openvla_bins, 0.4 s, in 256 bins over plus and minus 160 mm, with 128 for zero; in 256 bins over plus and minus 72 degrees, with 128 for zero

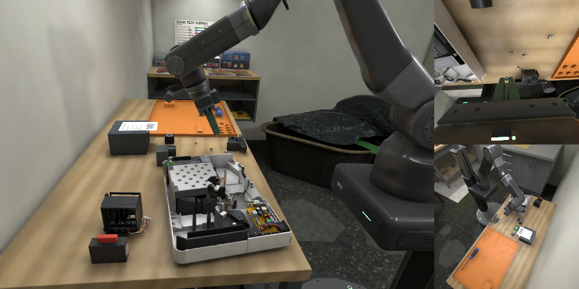R -4 -45 786, 36 83 41, -13 -40 91, 8. Camera 379, 5 -91 -41

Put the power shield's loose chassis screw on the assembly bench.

119 120 184 130 139 117 12
